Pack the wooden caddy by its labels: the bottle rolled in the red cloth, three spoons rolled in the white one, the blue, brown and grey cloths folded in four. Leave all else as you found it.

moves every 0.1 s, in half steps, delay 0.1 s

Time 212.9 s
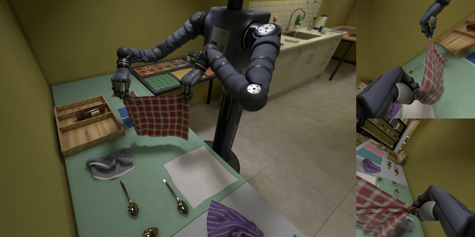C538 R442603430502594465505465406000t513543625i520551626m503551626r488547622l472549609e466589539 L511603434493600494576509564000t515460625i521450626m504454625r487453622l472451610e565572380

hold
hold
hold
hold
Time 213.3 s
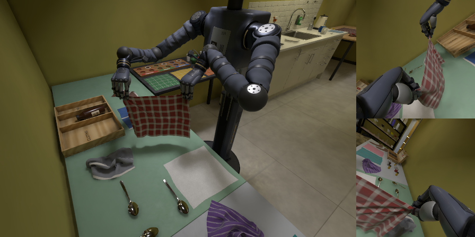C538 R442603430502594465505465406000t513543625i520551626m503551626r488547622l472549609e466589539 L511603434493600494576509564000t515460625i521450626m504454625r487453622l472451610e565572380

hold
hold
hold
hold
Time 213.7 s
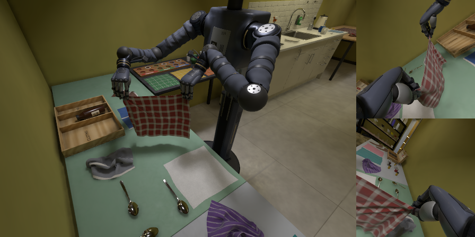C538 R442603430502594465505465406000t513543625i520551626m503551626r488547622l472549609e466589539 L511603434493600494576509564000t515460625i521450626m504454625r487453622l472451610e565572380

hold
hold
hold
hold
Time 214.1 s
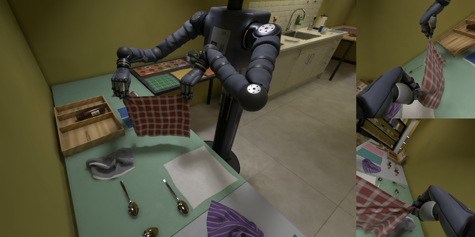C538 R442603430502594465505465406000t513543625i520551626m503551626r488547622l472549609e466589539 L511603434493600494576509564000t515460625i521450626m504454625r487453622l472451610e565572380

hold
hold
R501500498
R506502492 L504502497501498498500e502492496
R511504483 L507504495503498495500e505484491
